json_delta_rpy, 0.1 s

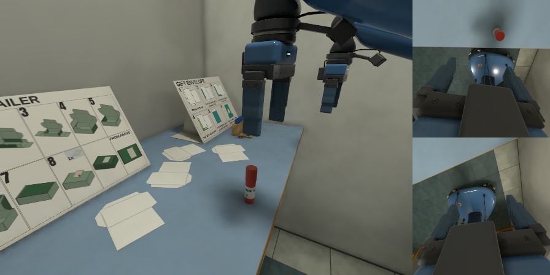R 455 -180 199, 0 0 -100, 0 -100 0, 94. L 500 203 229, 0 0 -100, 0 -100 0, 94. Base. Camera 370 518 321, 61 -71 -35, -76 -65 -2

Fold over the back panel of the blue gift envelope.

{"base": {"forward": 16.5, "left": 7.7, "turn_left": -2.5}}
